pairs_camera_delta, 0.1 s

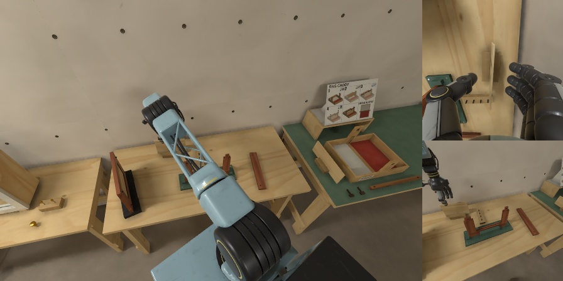R -330 -33 1355, 0 67 75, -9 -74 66, 65, tips 0 -45 176, 30 43 178, 0 42 178, -30 42 178. Camera 1179, 0 -67 -74

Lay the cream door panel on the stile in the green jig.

position x=-2 y=+18 z=+19 rotation rx=+0.0 ry=+0.3 rz=+0.4 grip=-19 thumb thumb_x=+0 thumb_y=+11 thumb_z=+0 index index_x=+0 index_y=-11 index_z=+0 middle middle_x=+0 middle_y=-11 middle_z=+0 ring ring_x=+0 ring_y=-11 ring_z=+0
